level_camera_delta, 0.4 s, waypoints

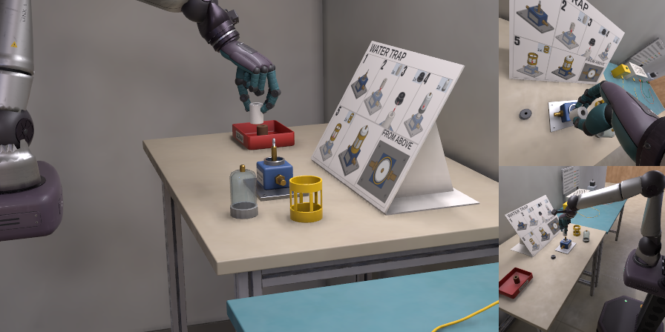R 5 326 1671, 0 100 0, 93 0 -38, 18, tips 15 29 124, 23 60 125, 6 65 125, -11 43 56, -22 41 51. Base. Camera 494, -1 26 96, 100 3 0

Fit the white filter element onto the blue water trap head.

R530507461500500500486t502519494i498490496m500490496r500500500l500500500
